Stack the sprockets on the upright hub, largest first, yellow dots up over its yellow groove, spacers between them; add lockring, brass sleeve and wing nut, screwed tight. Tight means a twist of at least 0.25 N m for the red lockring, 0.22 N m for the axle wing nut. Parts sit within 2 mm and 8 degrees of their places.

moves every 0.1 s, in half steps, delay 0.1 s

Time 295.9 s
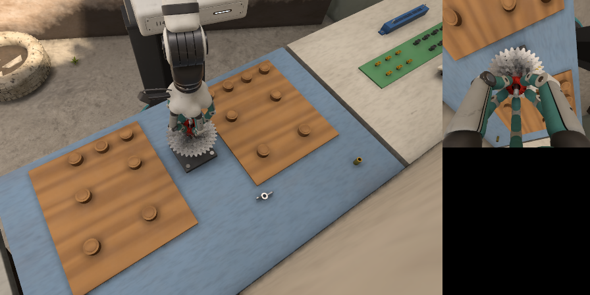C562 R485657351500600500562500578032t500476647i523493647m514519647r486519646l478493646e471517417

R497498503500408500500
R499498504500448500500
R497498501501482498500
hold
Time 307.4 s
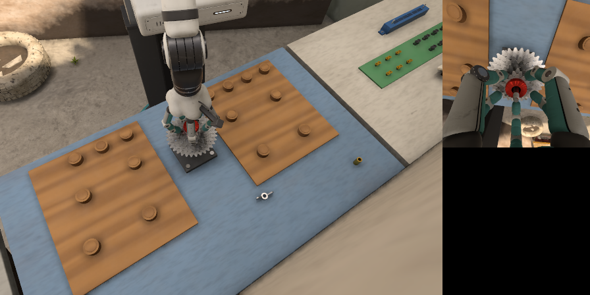C562 R484659351500600500402500520057t500462647i536489646m521529647r479529647l465488647e471518415

Rl501500500
hold
hold
R499486502t500503500i497501500m498497500r502497500l503501500
R501468503t500504499i494502498m496495498r504494498l506502498
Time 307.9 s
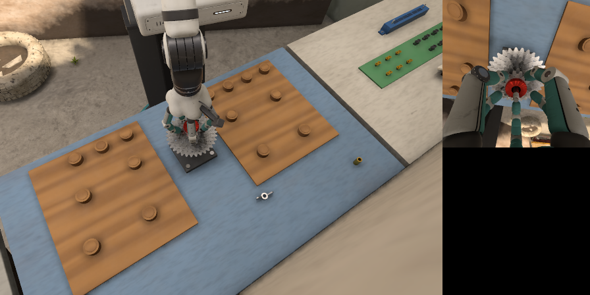C562 R484659351500600501402500518056t500464646i535489646m521529647r479529647l466489647e471518415

R510448501t500513495i481506492m488483492r512483491l520507492
R523438500t500501500i499500500m500499500r500499500l501500500
R552450497t500506498i492502497m495493497r505493497l508503497
R578476495500498500500t500494503i508497504m505508504r494508504l491497504
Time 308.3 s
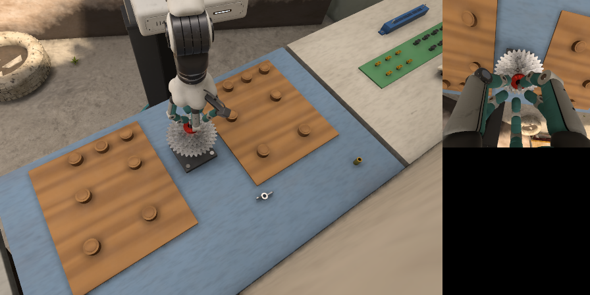C562 R488648351500600500402500518037t500471644i525492644m515521644r485520644l476492644e471516422

R595500495500492500500t500496502i506498503
R604514494500484500500
R608522493501472498500r498503501
R608528493501460498500m501501500
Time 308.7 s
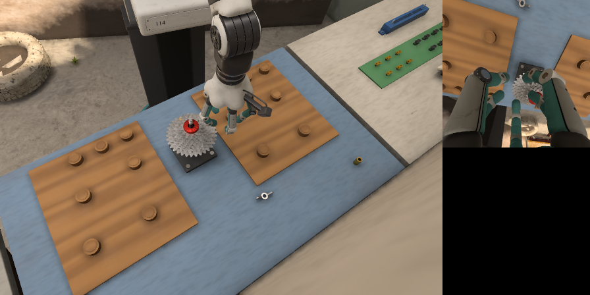C562 R509649350499600500401499510048t500467646i530490647m519526647r481526646l469490647e477517419

R608528493499450497500
R608528495499444497500
R606528495501438498500
R606528493501434498500
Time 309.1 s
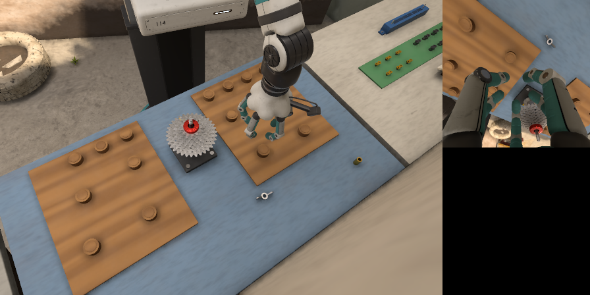C562 R533655348499600500404499473049t500467647i531490647m519527647r481526646l469490647e489523412

R606528493499430497500
R606528495499428497500
R606528495501428498500
R606528493501428498500
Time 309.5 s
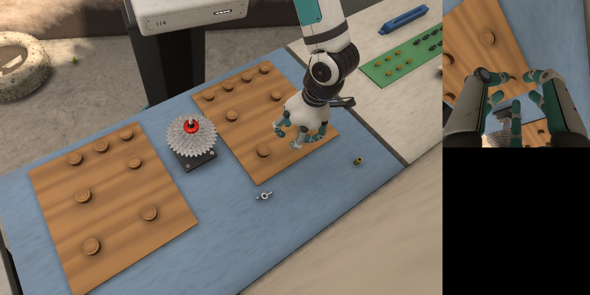C562 R557662347499600500430499428050t500467647i531490647m519527647r481526646l469490647e502532406

R606528493499430497500
R606528495499432497500
R606526495501434498500
R606526495501438498500
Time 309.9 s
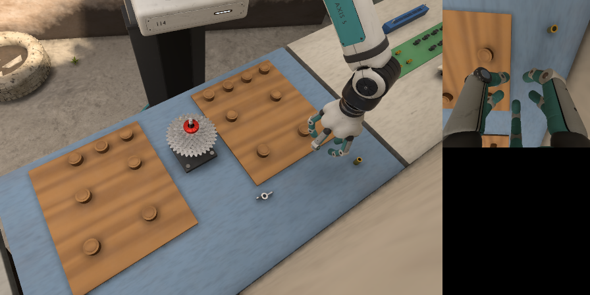C562 R580668345499600500475500403050t500467647i531490647m519527647r481526646l469490647e516545402

R606528493499442497500
R604530494499448497500
R595536495499456497500
R578540495499466497500
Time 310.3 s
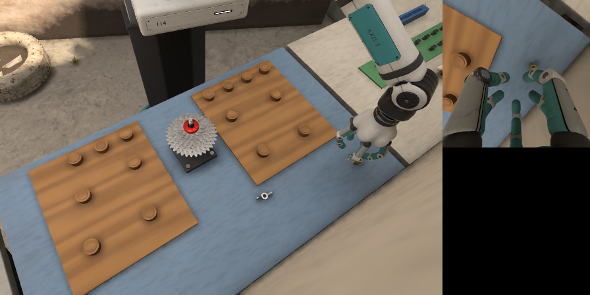C562 R603675344499600500516500401050t500467647i531490647m519527647r481526646l469490647e529563399

R549536498501482498500
R522526499
R504512499499500497500
R499502502
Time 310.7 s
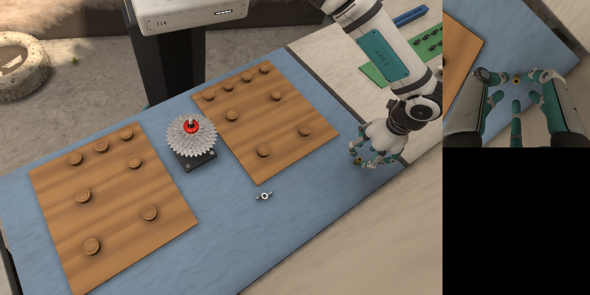C562 R613682343500600501527501404050t500467647i531490647m519527647r481526646l469490647e535580398

hold
hold
hold
R496498501
hold
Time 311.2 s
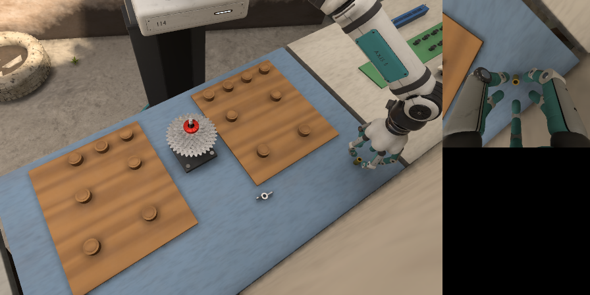C562 R613682343500600500527500404050t500467647i531490647m519527647r481526646l469490647e535580398

hold
hold
R497520501t500504500i497501500m498497500r502498500l504501500
R496540501t500507500i493502500m496494500r504495500l507502500
R495542502t500510500i490503500m494492500r506492500l510503500
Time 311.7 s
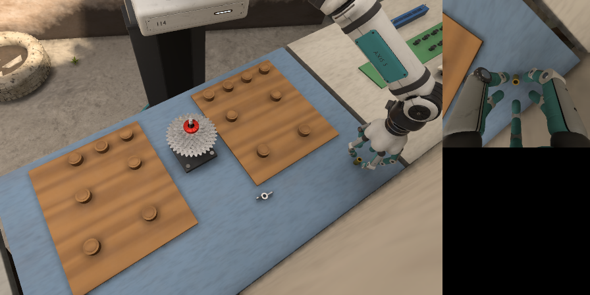C562 R613684343501600500527500404048t500468647i531490647m519526647r481526646l469490647e535581398

R497524501t500511500i489504500m494491500r507491500l511504500
R497512501t500511500i489504500m493491500r507490500l512504500
R497502501t500511500i488504500m493490500r507490500l512504500
Rt500505499i494502499m497495499r503495499l506502499
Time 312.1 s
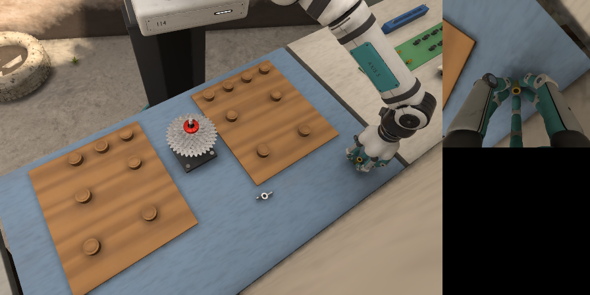C562 R612691343500600500527500404025t500481647i519494647m512517647r488517647l481494647e536586397

Rt500505500i494502499m497495499r503495499l505502499
Rt500503498i496501497m498497497r503496497l505502497
Rt500506497i491503496m495493496r505493496l509503495
Rt500508495i489504493m493491494r507490493l512504493
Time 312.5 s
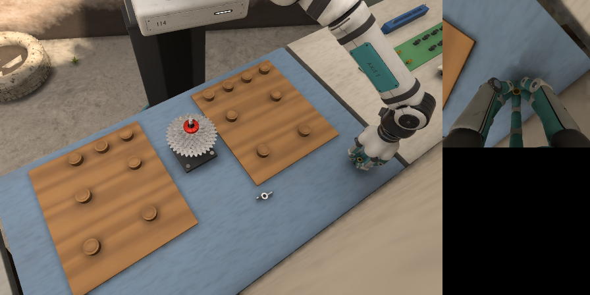C562 R612691343500600500527500404013t500486647i513496647m509512647r491512647l487496648e536586397

hold
hold
R497486501
R495474502
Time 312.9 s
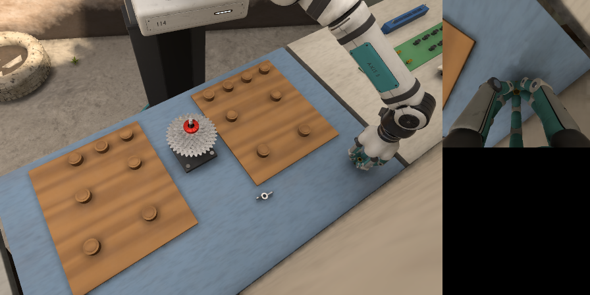C562 R612691343500600500527500404012t500487646i512496646m508512646r492512646l488496647e536586397

R487454502
R473438503
R444432504
R414440508499502502500
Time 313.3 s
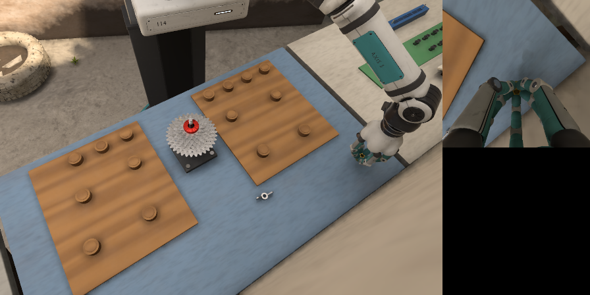C562 R610683343501600500527500404012t500487646i512496646m508512646r492512646l488496647e534577398

R396448508499508502500
R391456509502510501500
R389460508502512501500
R390462510502516501500
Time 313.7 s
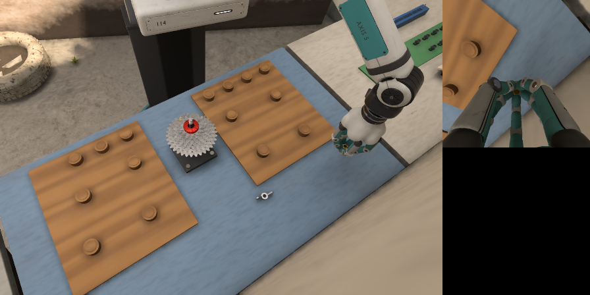C562 R590672345501600500523500403011t500487646i512496646m508512646r492512646l488496647e523554400

R390460510499518502500l511502494
R391460509499520502500
R391460509502520501500
R391460509502522501500
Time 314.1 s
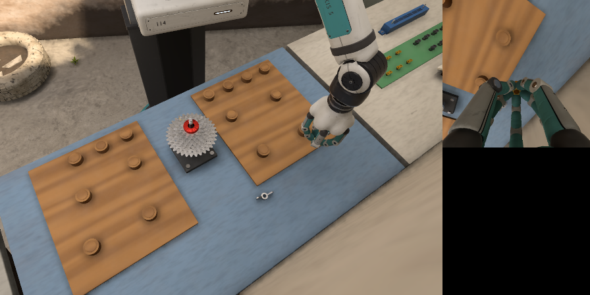C562 R567664346501600499511499401011t500487646i512496646m508512646r491512646l488496647e510538404

R389460508499524502500
R391460509499524502500
R391460509502522501500
R391460509502522501500
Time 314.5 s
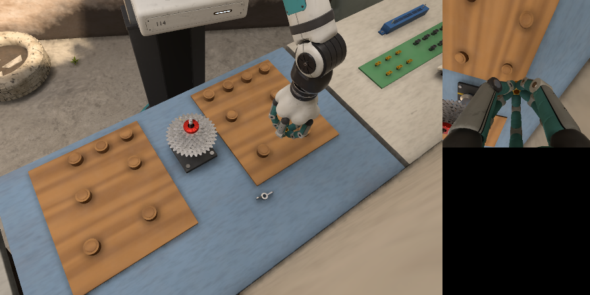C562 R544656348501600499494499400011t500487646i512496646m508512646r491512646l488496647e495527409

R389462508501522503500
R391462509499520502500
R391462509499518502500
R389464508499516502500
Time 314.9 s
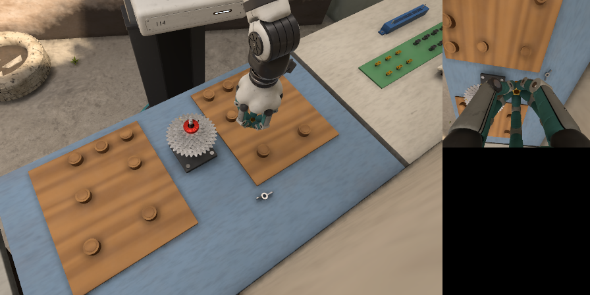C562 R521648349501600500478500402011t500487646i512496646m508512646r491511646l488496647e482519417

R387470507501514503500
R389478508502512501500i491504495m495491495l511504494
R398492507
R411504507499504502500
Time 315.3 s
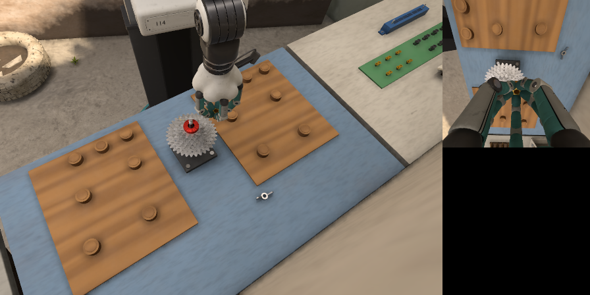C562 R498642351501600500468500405012t500487646i512496646m508512646r491511646l488496647e472515426

R441516505
R474520502
R492514499
R497504501
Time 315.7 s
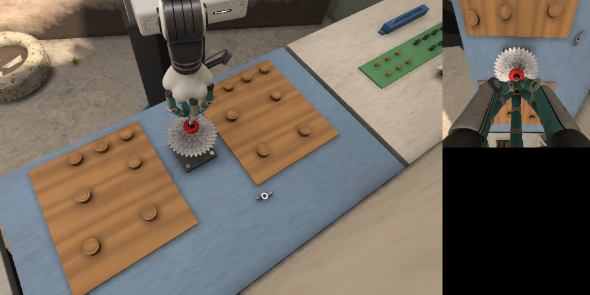C562 R485644352501600500466500406012t500487646i513496647m509511647r492512646l488496647e469514426

hold
hold
hold
R498504499i491505494m493492494l511503494
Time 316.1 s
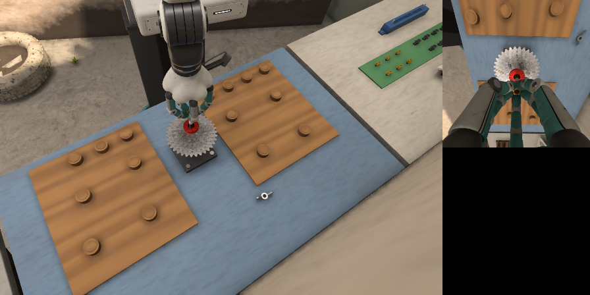C562 R485645352500600500466500406012t500487646i513496647m509511647r492512646l488496647e469514426

R498508499
R498508499
R499506502
R499508502
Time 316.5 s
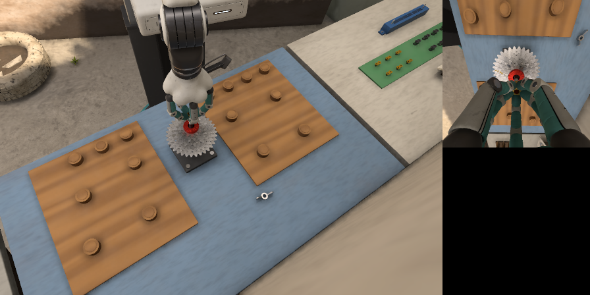C562 R485647351500600500466500406012t500487646i513496646m508512646r491511646l488496647e470515425

R499510502
R497514501
R497518501
R497520501
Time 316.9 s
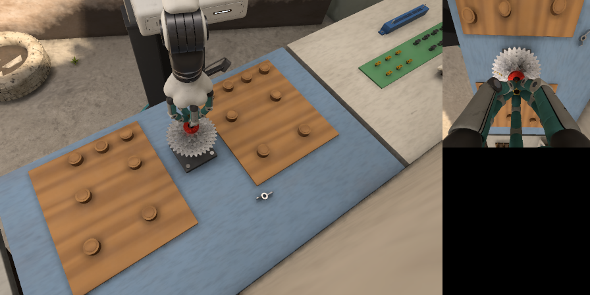C562 R485650351500600500466500406011t500487646i513496646m508512646r491511646l488496647e470515423

R499522502
R499522502
R499520502i491504495m495491495r508491494
R499516502
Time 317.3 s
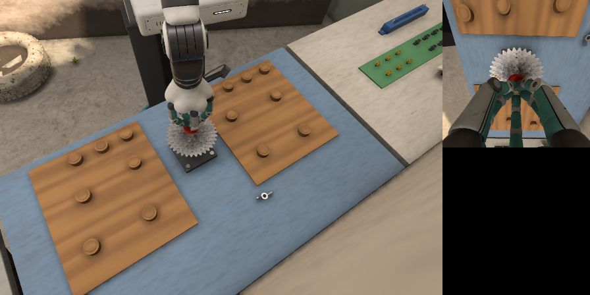C562 R485654351500600500466500406012t500487646i513496646m508512646r491511646l488496647e471516419

R499512502
hold
hold
hold
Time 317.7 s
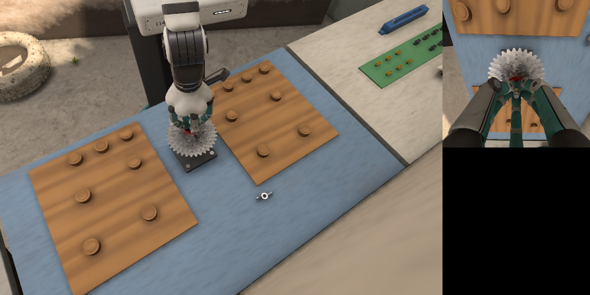C562 R485657351500600500466500406012t500487646i513496646m508512646r492512647l488496647e471517417

R499500502t500504498i495502498m497495497r504495497l505502497
R499500502500498500500t500499500i499500500m500499500r500499500l501500500
R499500502500496500500i501500500m500501500r500501500l499500500
Rt500499500m500501500r500501500
R497498501500496500500i501500499m501501499r500501499l499500499
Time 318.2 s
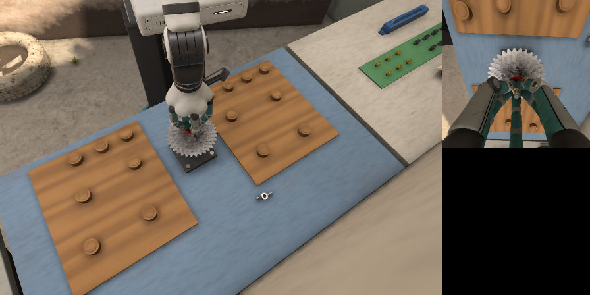C562 R485657351500600500468500405015t500486646i514495647m509513647r491513647l486496648e471517417

Rt500499499i501500499r500501499l499499499
Rt500495500i505499500m503504500r497504500l495498500
Rt500492500i508497500m505506500r495506500l491497500
Rt500489500i511496500m506508500r494508500l489496500
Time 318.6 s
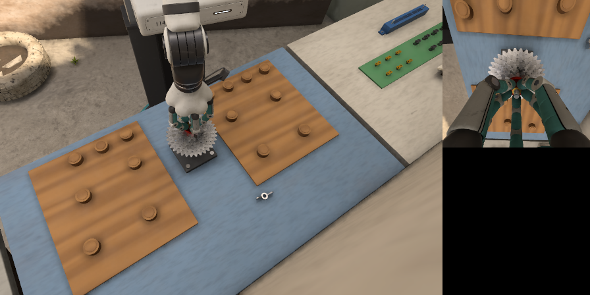C562 R485657351500600500469500405020t500483646i516495646m511515646r489515647l484495647e471517417

Rt500491500l491497500
Rr497504500
hold
R499496502t500498500i503499500m502502500r499502500l498499500
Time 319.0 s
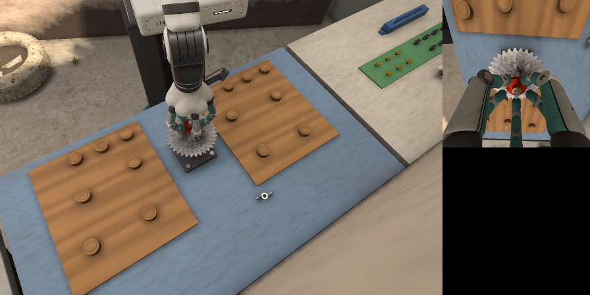C562 R485657351500600500469500405038t500473646i526492646m516522646r484522646l474492647e471517417

R499484502t500495500i505498500m503505500r497504500l495498500
R503470499t500492500i508497500m505507500r495507500l492497500
R514452490t500490500i509497500m506508500r494508500l491497500
R531448477501498498500
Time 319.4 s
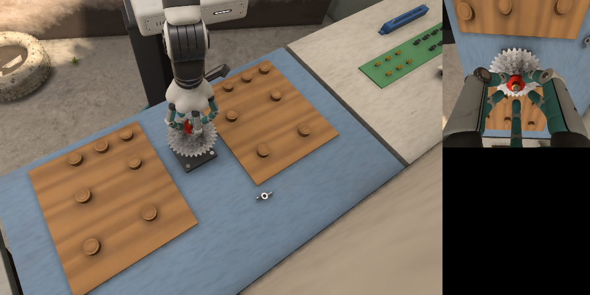C562 R485653351500600500469500405051t500466646i531489646m519527646r481527646l468489647e471516419

R554470460501494498500
R572502447500488500500
R578530440500480500500
R579548443500472500500
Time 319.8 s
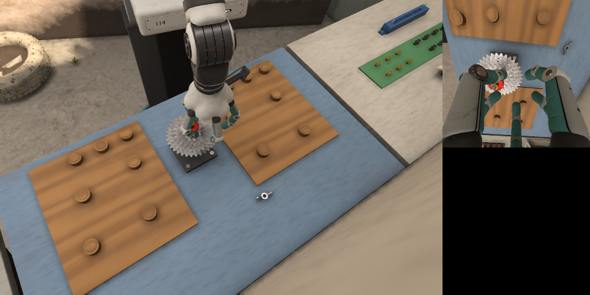C562 R498649342500600500475500403062t500461646i536488646m523531646r477532647l463488647e474518416

R576558446500466500500
R575562448499464497500
R573564447499462497500
R573566447499462497500
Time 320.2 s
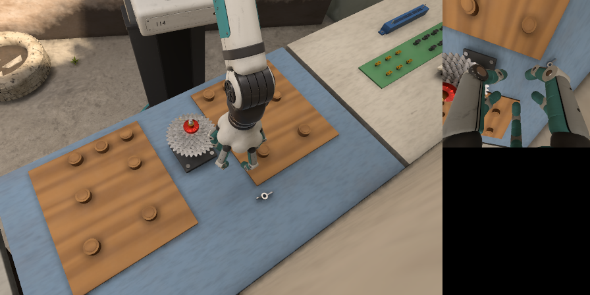C562 R515661330500600501499501400062t500461646i537488646m523531646r477532647l463488647e485528400

R573566447498464499500
R570566450498466499500
R562566456499470497500
R549562464499476497500
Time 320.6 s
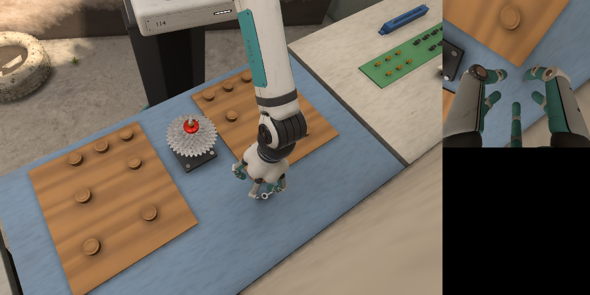C562 R531676319499600501525501403062t500461646i537488646m523531646r477532647l463488647e495543388

R527550478499484497500
R512532491
R501514498496498499500
hold
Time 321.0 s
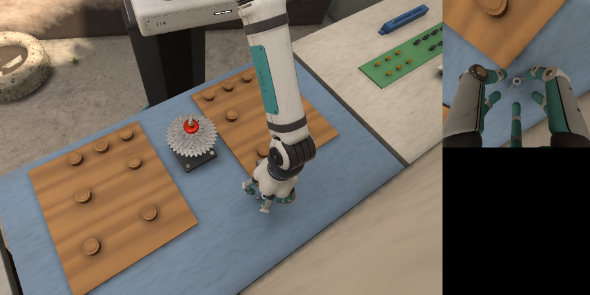C562 R537685315500600501534501406062t500461646i537488646m523531646r477532647l463488647e501554381

hold
hold
hold
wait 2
R499520502500498500500t500501500i499501500m499499500r501498500l502501500
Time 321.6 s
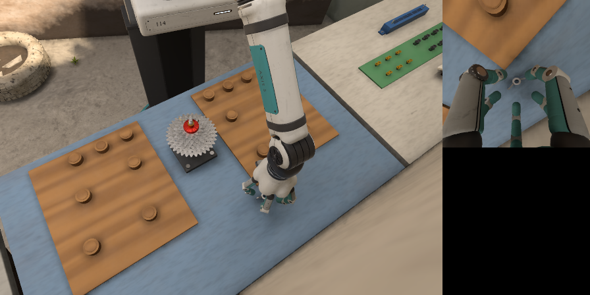C562 R537686315500600500535500406062t500461646i537488646m523531646r477532647l463488647e501554382

R501540503500496500500t500505500i496502500m497496500r503496500l506502500
R499544502t500508500i493503500m495493500r505493500l509503500
R498528499t500510500i490503500m494492500r506491500l510503500
R497512501t500511500i489503500m493491500r507490500l511504500
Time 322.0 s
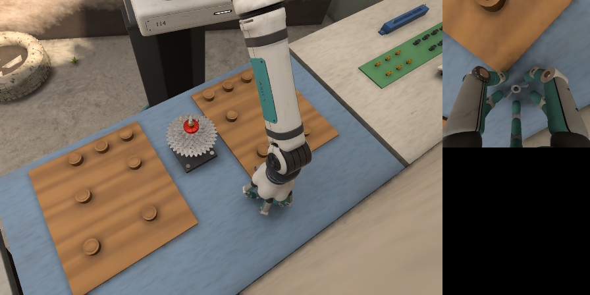C562 R537693315500600500536500407050t500467646i532490646m520527646r480527647l469490647e502559379

Rt500510501i489503501m493491501r507490500l511504500
Rt500511500i489504500m493490500r507490499l512504499
Rt500511500i489504500m493491500r505494500l506502499
Rt500505500i494502500m497495500r503496500l506502500
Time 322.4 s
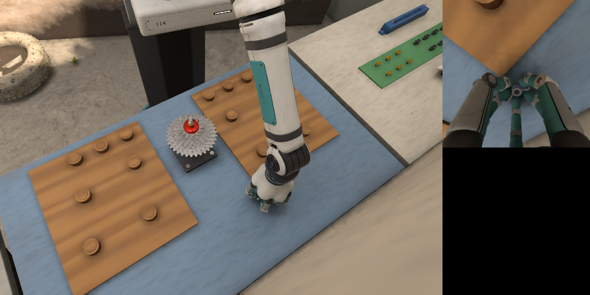C562 R537694315500600500536500407024t500480647i520494647m512517647r488516647l482494647e502560379

Rt500501500i498501499m499498499r501499499l501501499
Rt500501498i495502496m496495496r504495496l506503497
Rt500504497i491504494m494491494r506492494l509504494
hold
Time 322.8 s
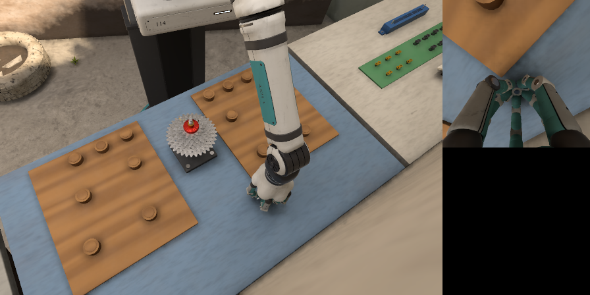C562 R537694315500600500536500407018t500485646i515494646m510514647r489514646l485494646e502560379

hold
Ri495504497m494493495
Rl505504497
hold
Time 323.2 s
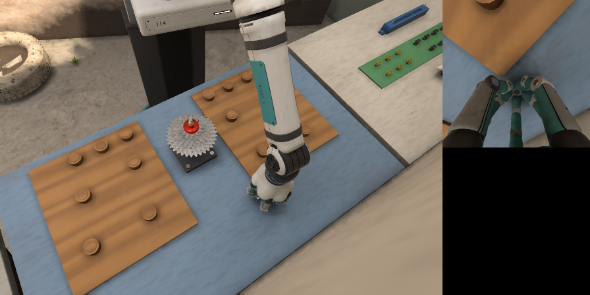C562 R537694315500600500536500407016t500486645i513494645m510513646r490514646l487494645e502560379

hold
R497490501
R497478501
R492456504
R487436508
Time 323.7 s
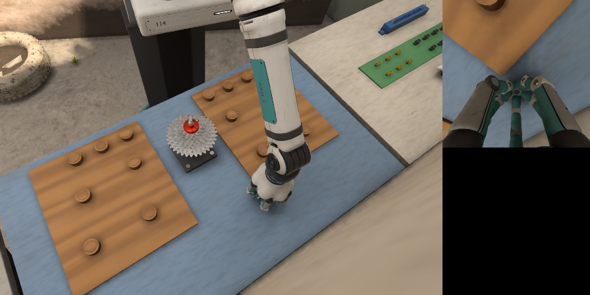C562 R537692315500600500536500407016t500486645i513494645m510513646r490514646l487494645e502558380

R467422522
R450420535
R438424544
R432430548
